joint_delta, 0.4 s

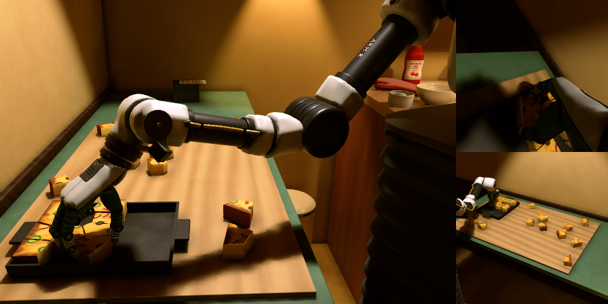R joints 38 2 66 10 -67 -13, 643 -226 51, 2 1 -100, 98 20 2, 52, tips 15 12 124, 24 79 125, 6 80 125, -10 43 56, -22 42 51. Torso joints 423. Base. Camera 692 406 439, -39 -85 -36, -91 42 1

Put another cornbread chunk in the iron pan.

R501499496500503500507t500495500i500505500m500505500r500499500l501499501 B500500500
